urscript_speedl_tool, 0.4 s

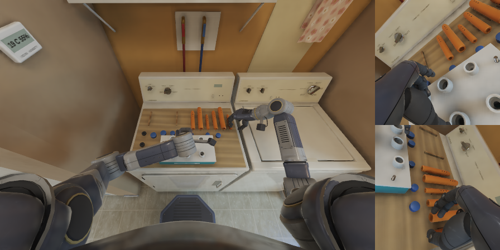R 264 571 388, 1 100 0, -82 1 57, 28, tips 14 25 124, 23 68 125, 7 69 126, -10 40 66, -22 39 59. L 0 585 298, -2 100 -1, 2 0 -100, 72, tips 15 12 123, 15 -106 124, 6 -44 75, -10 -40 66, -21 -39 60. Base. Head 0 55. Camera 1627, 0 82 57, 100 0 0

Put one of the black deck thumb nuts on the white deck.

speedl(in_tool([0.000, 0.000, 0.000, 0.00, 0.00, 0.00]), a=5) # right
rq_move(179) # right
set_thumb([0.000, 0.000, 0.000]) # right
set_index([0.000, 0.000, 0.000]) # right
set_middle([0.000, 0.000, 0.000]) # right
set_ring([0.000, 0.000, 0.000]) # right
set_little([0.000, 0.000, 0.000]) # right
speedl(in_tool([-0.151, -0.026, 0.003, -0.01, 0.00, -0.15]), a=5) # left
rq_move(139) # left
set_thumb([0.000, -0.054, 0.005]) # left
set_index([0.000, 0.044, 0.004]) # left
set_middle([0.000, 0.000, 0.000]) # left
set_ring([0.000, 0.000, 0.000]) # left
set_little([0.000, 0.000, 0.000]) # left
set_base([0.000, 0.000, 0.000])
set_head([0.00, 0.00])
